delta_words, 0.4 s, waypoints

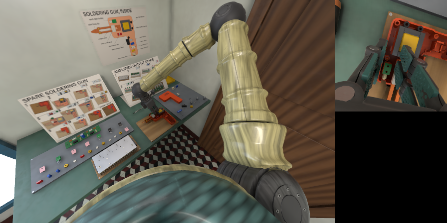R -99 598 576, 27 94 23, 65 0 -76, 25. Base. Head -27 47. Camera 1454, 0 73 68, 100 0 0

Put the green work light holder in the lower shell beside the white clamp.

R up 4 ccw 1 close 6 B500500500 E501500
